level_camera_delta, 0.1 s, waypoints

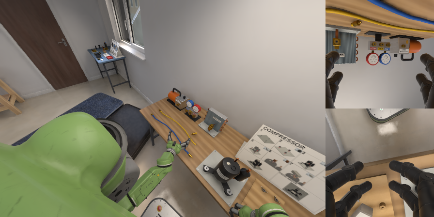R 381 774 5, -1 100 2, -46 -2 89, 39, tips 18 -32 147, 18 22 147, -18 22 147, -18 -21 147. L 119 697 423, 44 31 84, -89 1 46, 126, tips 18 71 147, 18 -71 147, -18 -71 147, -18 71 146. Base. Camera 821, 0 69 72, 100 0 0

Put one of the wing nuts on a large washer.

R547502465499489499482t500511500i500493499m500493499r500506499 L500501501500500500499t501501500i500500500r500501500 B500500501
